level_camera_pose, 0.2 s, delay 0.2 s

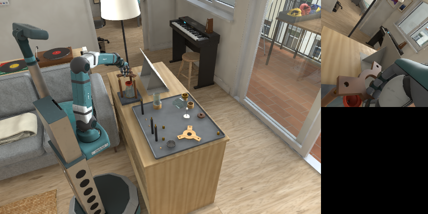R -302 853 1514, 5 100 7, 31 -8 95, 10, tips 15 31 124, 22 55 125, 4 57 126. Base. Camera 1094, -2 62 79, 100 4 0
R425713628505600507531492595010t500500500i500500500m500500500 B500500500

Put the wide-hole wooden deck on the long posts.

R424715629503600508533491594000t502518494i498489496m501494497
